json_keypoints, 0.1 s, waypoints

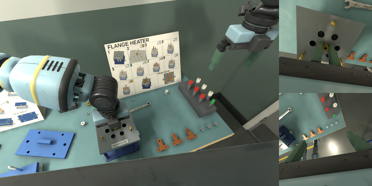R 424 -343 343, 0 -1 -100, 1 -100 1, 110. L 357 56 137, 1 0 -100, 22 -98 0, 17. Base. Head -7 50. Camera 122 -9 612, 63 -8 -77, -12 -99 0
{"right": {"points": [424.1, -341.7, 462.7, 423.6, -277.8, 342.2, 424.4, -407.8, 343.3]}, "left": {"points": [355.9, 56.1, 257.1, 360.9, 38.4, 137.1, 352.8, 74.3, 137.1]}, "base": [0.0, 0.0, 0.000], "head": [-0.121, 0.879]}

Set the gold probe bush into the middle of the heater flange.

{"right": {"points": [424.0, -343.4, 461.3, 423.3, -298.8, 341.6, 424.1, -386.5, 341.1]}, "left": {"points": [356.7, 56.1, 258.8, 362.0, 33.8, 138.8, 352.0, 78.4, 138.8]}, "base": [-0.7, -0.3, 0.000], "head": [-0.125, 0.873]}
